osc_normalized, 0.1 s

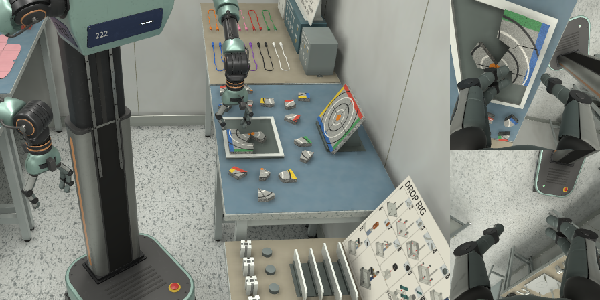R 236 -320 164, 0 2 -100, -19 98 2, 70, tips 0 -44 146, 12 43 147, -12 43 147. L 166 367 78, 1 2 -100, -37 -93 -2, 52, tips 0 35 145, 12 -34 147, -12 -34 147. Base. Camera 1343 -678 1111, -61 53 -59, 63 78 4

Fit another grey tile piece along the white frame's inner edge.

[0.000, 0.000, 0.000, 0.000, 0.000, 0.000, -0.12, 0.000, 0.000, 0.000, 0.000, 0.000, 0.000, 0.000, 0.000, 0.000, 0.000, 0.000, 0.000, 0.000, 0.000, 0.000, 0.16, 0.000, 0.000, 0.000, 0.000, 0.000, 0.000, 0.000, 0.000, 0.000, 0.000, 0.000, 0.000]
